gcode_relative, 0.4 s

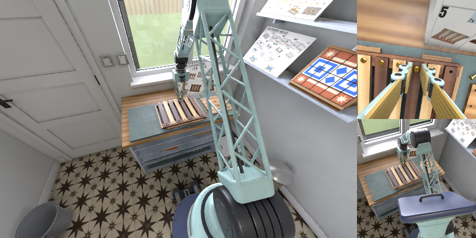R 904 -114 86, 0 0 -100, 0 -100 0, 22. Camera 55 185 749, 64 -21 -74, -32 -95 0

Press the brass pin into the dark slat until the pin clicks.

G91 G1 X-0.2 Y-3.1 Z10.0 A0.0 B0.0 C0.0 S24.6
